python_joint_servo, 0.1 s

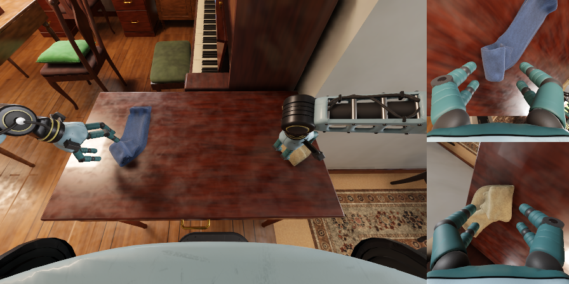R joints 101 53 -120 125 64 -86 -44, 416 -262 215, 21 -37 -91, -45 79 -42, 70, tips 18 -43 131, 19 43 131, -19 43 131, -19 -43 131. L joints 85 95 -102 116 -82 53 -37, 414 353 215, 26 -33 -91, 56 -71 42, 70, tips 19 43 131, 19 -43 131, -19 -43 131, -19 43 131. Torso joints 691. Base. Head 0 58. Camera 122 1 705, 53 0 -85, 0 -100 0
right.servo_j([1.763, 0.929, -2.101, 2.189, 1.123, -1.504, -0.767])
right.gripper.move(0.070)
right.move_thumb(0.018, -0.043, 0.131)
right.move_index(0.019, 0.043, 0.131)
right.move_middle(-0.019, 0.043, 0.131)
right.move_ring(-0.019, -0.043, 0.131)
left.servo_j([1.486, 1.652, -1.788, 2.025, -1.434, 0.931, -0.639])
left.gripper.move(0.070)
left.move_thumb(0.019, 0.043, 0.131)
left.move_index(0.019, -0.043, 0.131)
left.move_middle(-0.019, -0.043, 0.131)
left.move_ring(-0.019, 0.043, 0.131)
torso.move(0.691)
base.move(0.000, 0.000, 0.000)
head.move(0.000, 1.013)

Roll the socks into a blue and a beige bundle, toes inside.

right.servo_j([1.738, 0.922, -2.117, 2.172, 1.092, -1.479, -0.768])
right.gripper.move(0.064)
right.move_thumb(0.018, -0.039, 0.130)
right.move_index(0.019, 0.038, 0.131)
right.move_middle(-0.019, 0.037, 0.131)
right.move_ring(-0.019, -0.038, 0.131)
left.servo_j([1.463, 1.640, -1.809, 2.022, -1.458, 0.879, -0.625])
left.gripper.move(0.062)
left.move_thumb(0.019, 0.037, 0.131)
left.move_index(0.019, -0.037, 0.131)
left.move_middle(-0.019, -0.037, 0.131)
left.move_ring(-0.019, 0.037, 0.131)
